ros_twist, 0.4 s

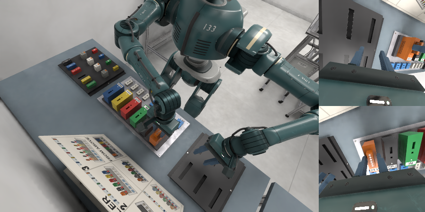R 449 146 77, 1 0 -100, 0 -100 0, 28. L 408 330 64, 26 -33 -91, 0 -94 34, 46. Base. Camera 689 272 668, -46 -29 -84, -66 74 11

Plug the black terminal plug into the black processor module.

right_twist: {linear: {x: 0.000, y: 0.000, z: 0.013}, angular: {x: 0.00, y: 0.00, z: 0.00}}
right_gripper: {position: 0.028}
left_twist: {linear: {x: 0.000, y: 0.000, z: 0.000}, angular: {x: 0.00, y: 0.00, z: 0.00}}
left_gripper: {position: 0.046}
cmd_vel: {linear: {x: 0.000, y: 0.000}, angular: {z: 0.000}}
